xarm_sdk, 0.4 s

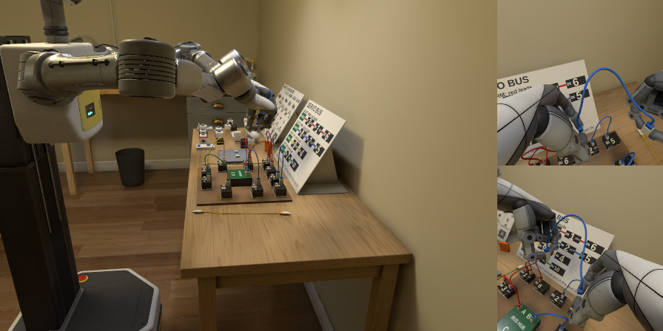R 654 -88 1002, -5 34 -94, 97 22 3, 0, tips 18 40 122, 19 63 124, 7 48 68, -11 46 60. L 687 21 1012, -6 -45 -89, -100 2 5, 0, tips 18 -39 122, 19 -62 123, 7 -49 68, -11 -47 60. Base. Camera 488 -1171 1285, 12 93 -35, 99 -12 1
right.set_servo_cartesian([654.3, -87.5, 1001.6, 178.1, -20.2, 103.4])
right.set_gripper_position(0)
right.move_thumb(18.0, 40.4, 122.0)
right.move_index(19.4, 63.3, 123.6)
right.move_middle(6.8, 48.4, 67.8)
right.move_ring(-11.0, 46.2, 60.3)
left.set_servo_cartesian([687.0, 20.7, 1012.4, 176.5, -26.6, -89.6])
left.set_gripper_position(3)
left.move_thumb(17.7, -38.5, 121.7)
left.move_index(19.3, -61.7, 123.1)
left.move_middle(7.2, -48.5, 67.7)
left.move_ring(-11.2, -46.5, 60.0)
base.move(0.0, 0.0, 0.0)

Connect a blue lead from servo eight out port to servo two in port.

right.set_servo_cartesian([659.9, -99.2, 940.2, 181.0, -25.0, 88.8])
right.move_thumb(21.9, 65.7, 108.7)
right.move_index(24.3, 38.2, 107.8)
right.move_middle(6.8, 48.1, 67.8)
right.move_ring(-10.9, 45.8, 60.4)
left.set_servo_cartesian([707.1, 24.5, 1005.6, 179.0, -18.4, -86.9])
left.set_gripper_position(0)
left.move_thumb(20.6, -64.6, 108.9)
left.move_index(24.4, -37.0, 106.7)
left.move_middle(7.2, -48.1, 68.1)
left.move_ring(-11.2, -45.7, 60.6)
base.move(0.1, -0.1, 0.0)
